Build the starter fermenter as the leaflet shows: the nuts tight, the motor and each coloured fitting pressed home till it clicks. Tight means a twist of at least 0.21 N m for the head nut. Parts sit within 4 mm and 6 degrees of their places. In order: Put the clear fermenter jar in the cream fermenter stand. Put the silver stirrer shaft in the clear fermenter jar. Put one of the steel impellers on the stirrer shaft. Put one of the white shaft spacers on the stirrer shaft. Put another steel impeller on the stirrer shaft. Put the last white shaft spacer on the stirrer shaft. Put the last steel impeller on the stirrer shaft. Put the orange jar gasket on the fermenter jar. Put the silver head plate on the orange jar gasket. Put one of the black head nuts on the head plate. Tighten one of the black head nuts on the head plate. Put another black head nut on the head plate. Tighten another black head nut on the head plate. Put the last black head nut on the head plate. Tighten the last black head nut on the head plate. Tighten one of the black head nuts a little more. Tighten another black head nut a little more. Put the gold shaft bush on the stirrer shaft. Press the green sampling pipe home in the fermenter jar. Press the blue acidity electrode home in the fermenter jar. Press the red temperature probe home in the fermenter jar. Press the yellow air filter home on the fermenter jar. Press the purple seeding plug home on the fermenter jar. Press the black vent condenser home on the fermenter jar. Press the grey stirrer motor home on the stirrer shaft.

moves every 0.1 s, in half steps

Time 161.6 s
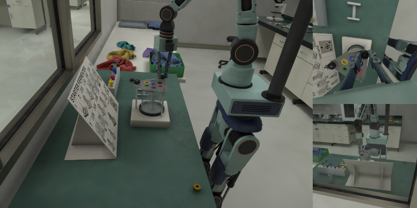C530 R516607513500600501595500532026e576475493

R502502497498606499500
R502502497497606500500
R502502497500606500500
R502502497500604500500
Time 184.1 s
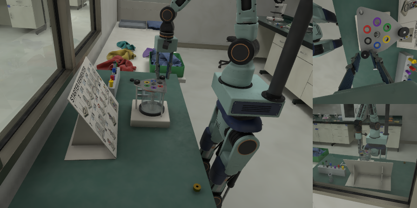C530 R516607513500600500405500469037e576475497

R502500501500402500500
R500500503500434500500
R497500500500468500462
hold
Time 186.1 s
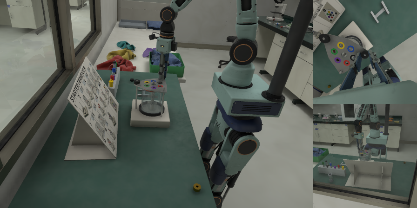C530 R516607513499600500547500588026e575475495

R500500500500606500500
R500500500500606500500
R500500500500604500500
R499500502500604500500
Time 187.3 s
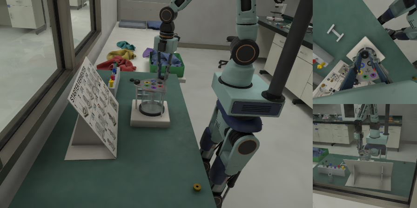C530 R516608512500600500589500455026e574475492

R502500501500500500511
R502500501
hold
hold
hold
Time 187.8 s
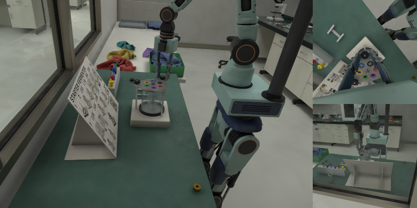C530 R516608513500600500589500455037e575475492

R500478500
R499456502500496500500
R493448507500486500500
R484454516500474500508
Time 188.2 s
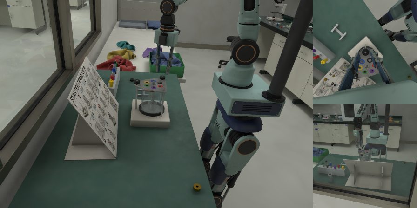C530 R515599514499600500592501461037e580474491

R471474524501466498500
R463492528501464498500
R459510527500464500500
R457520526500462500500
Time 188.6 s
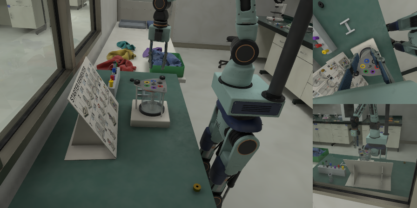C530 R507598520500600500599500488045e574475493

R460526525500462500500
R463526525500462500500e457518526
R463524525499462502500
R463522528500464503500
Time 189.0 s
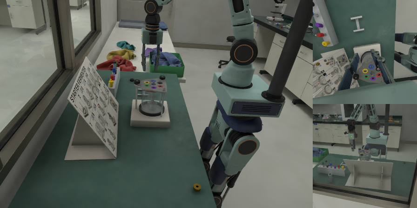C530 R499603525500600500599500517045e564479499

R463524528502464501500
R463526525502462501500
R465526524500462500500
R469526522499464502500
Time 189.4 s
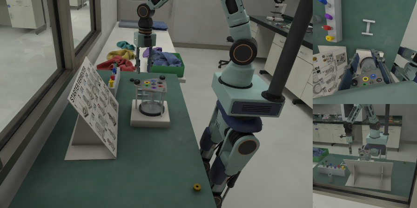C530 R491609531501600500590499544045e555484504

R469528522500464503500
R468530521502462501500
R468536521500462500500
R471538521500464500500
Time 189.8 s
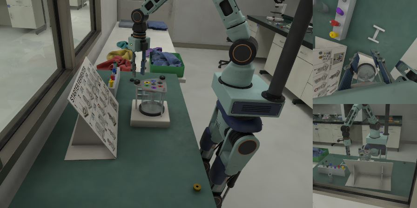C530 R484616535501600500574500567045e548490510

R473540517502464501500
R474542513500462503500
R477544515499462502500
R481544516500464500500
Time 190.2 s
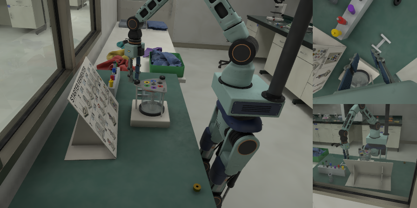C530 R479625539500600500552500585045e542497516

R486544512502464501500
R490542507500468503500
R494538505499478502500
R497532505500486500500
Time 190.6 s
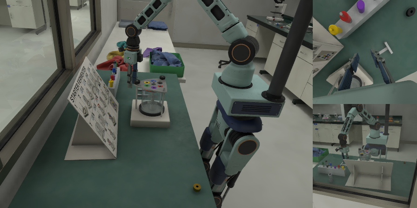C530 R477634541500600499533501594045e537503521

R499520502
R501506498502498501500
R501500498
hold
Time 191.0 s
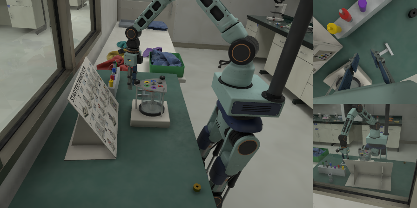C530 R477636541500600500531500595045e536504521

hold
B500497500
B499492500
B498487500
B498482500
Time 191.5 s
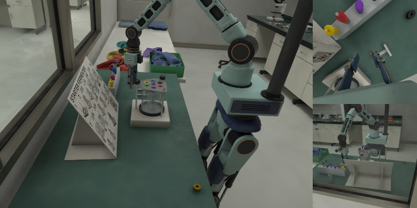C530 R477636544500600500532500595045e537504524

B498477500
B497472501
B496469501
B496467500
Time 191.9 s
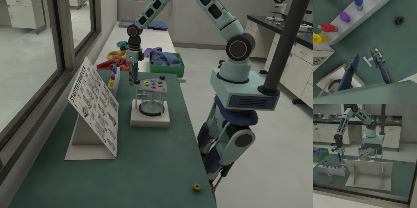C530 R478636555500600500531500595045e538504536

B496466500
B496464500
B496464501
B496464501
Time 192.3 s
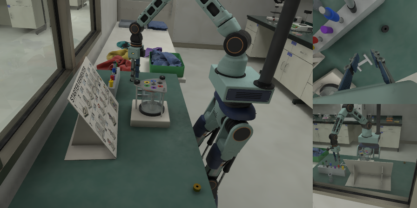C530 R479636571500600500531500595045e539504551

B496466500
B497469500
B497471500
B497475501
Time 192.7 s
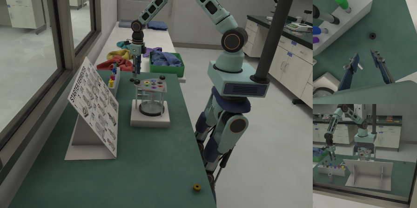C530 R480636585500600500531500595045e540504565

B497479500
B498484500
B499489500
B500495500
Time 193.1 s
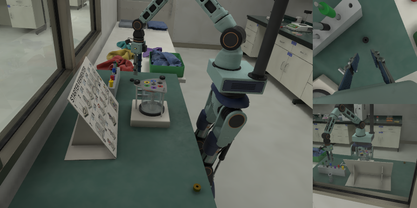C530 R481636592500600500531500595045e541505573

hold
hold
hold
hold
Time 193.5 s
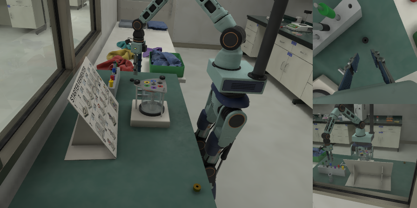C530 R481636592500600500531500595045e540505573

R493500503500490500500
R487500508500478500500
R481502513498470499500
R478502517498464499500
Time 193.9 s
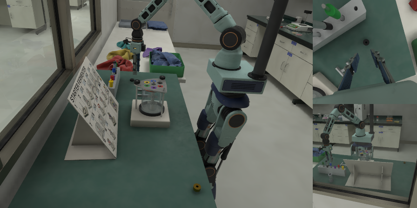C530 R478636594500600500518500598045e540507575

R478504517500462500500
R480506515502464501500
R484510513502464501500
R487514511500468500500
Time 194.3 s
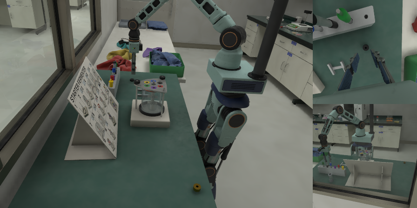C530 R474637597500600500489500599045e538511579

R491522509500480500500
R493524507500490500500
R496518502
hold
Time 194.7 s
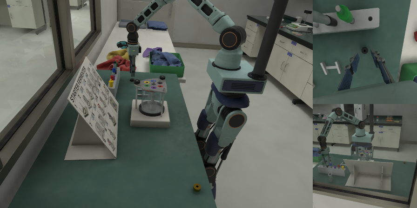C530 R472642599501600500479500598045e536515581

hold
hold
R500522503
R499542504
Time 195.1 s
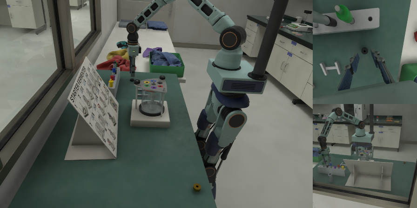C530 R472644599500600500479500598045e536516581

R499542502499500502500
R498530499
R501522498
R500518500
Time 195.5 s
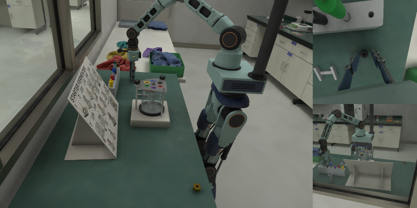C530 R472651599500600499479501598045e534520583

R500512500
hold
hold
R500498500500500500460
R500500500500500500460
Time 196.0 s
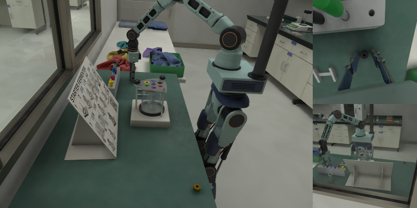C530 R472652599500600499479501598045e533521583

R500500500500500500460
R500500500500500500461
hold
hold
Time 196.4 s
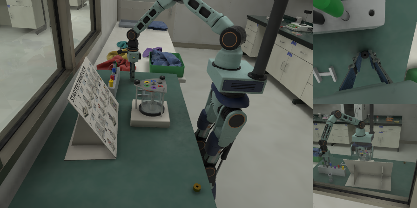C530 R472652599500600499479501598026e533521583

hold
hold
R502476501500498500500
R501450498500494500500
R505426489500482500500
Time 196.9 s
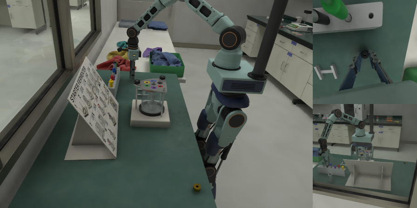C530 R472647599499600500477500597026e535518582

R508416479501472498500
R515412469501466498500
R520420458500462500500
R525430444498462499500
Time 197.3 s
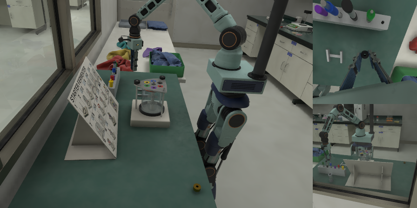C530 R475629592499600500454499589026e544504578

R528440434500464497500
R528448426500464497500
R528454422498462499500
R529458418498462499500e535464476
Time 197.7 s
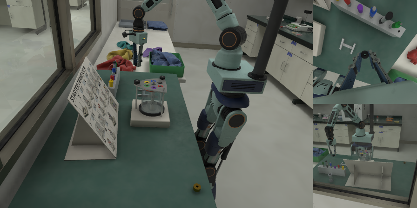C530 R481617576499600500431499572026e552494571

R529462415498464499500
R530466413498464499500
R531470414498462499500
R532476417498462499500
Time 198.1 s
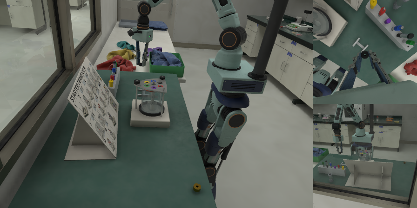C530 R488609558499600500413499550026e559487564

R530480416498464499500
R529480415500464500500
R530476413501462498500
R533476416500462497500
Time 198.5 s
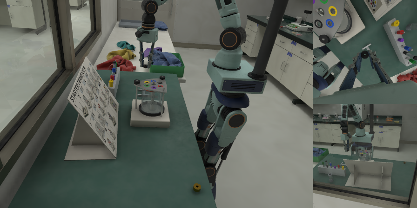C530 R495604539499600501403499524026e564482557

R534478414498464499500
R534480414498464499500
R534480411498464499500
R531478412498464499500
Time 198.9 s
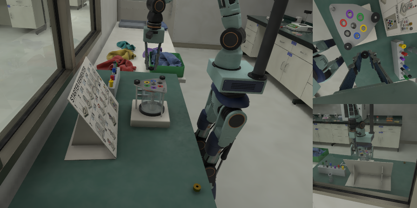C530 R502600520500600500400500496026e568480551

R531478412498462499500
R534476411498462499500e503498485
R534476411500464500500e500498486
R534480411500464500500
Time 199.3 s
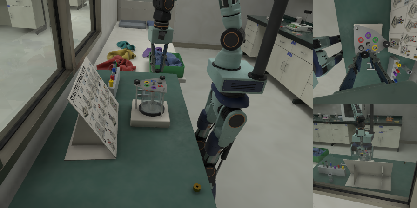C530 R509594500500600500405500468026e569479546

R532486410498462499500
R532502417498464499500
R530518430498468499500
R517534458498478499500
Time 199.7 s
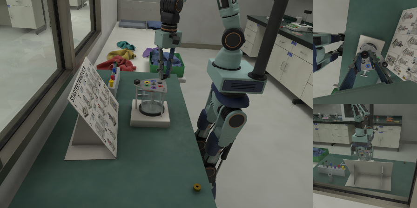C530 R516594483500600501417500444026e563481542

R507540483498488499500
R501526496
R500508500499500502500
hold
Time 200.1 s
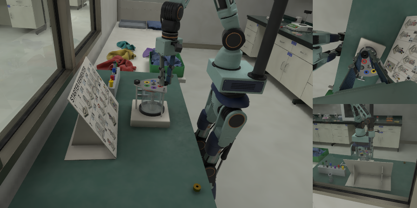C530 R517600480500600500420500440026e559483541

hold
R500508503
R499518504
R498518503
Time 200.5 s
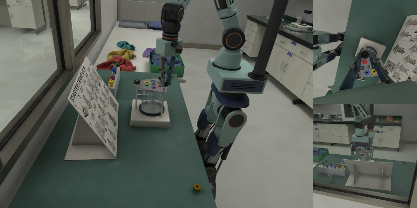C530 R517602481500600500420500440026e558483541

R497514500
R498512499
R500512500
R499508502
